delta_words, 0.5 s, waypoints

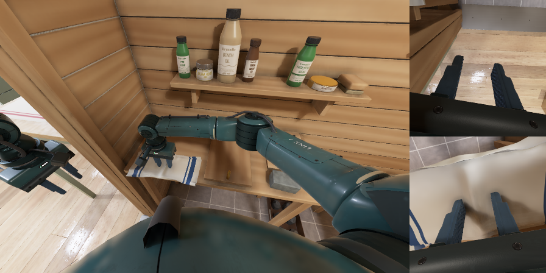R -166 501 326, 0 100 0, -99 0 15, 36. L -391 384 188, 0 100 0, -36 1 -93, 39. Base. Head -12 46. Camera 514, 0 72 70, 100 0 0

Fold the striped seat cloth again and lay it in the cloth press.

R right 1 down 4 close 4 L right 0 B500500500
